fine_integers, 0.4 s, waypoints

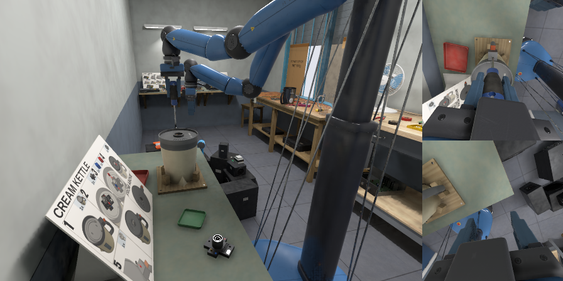R 454 -420 244, 0 0 -100, -14 -99 0, 65. L 533 -231 363, -1 0 -100, -100 -2 1, 33. Base. Camera 480 739 507, -10 -93 -35, -99 11 1
45402,-41966,24378,-31300,2156,61,6539,53288,-23124,36275,22361,-22024,-107,3294,0,0,0

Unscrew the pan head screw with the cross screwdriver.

45453,-42010,24319,-31299,2156,75,6540,53341,-23172,35937,26528,-16668,-223,33,0,-1,2
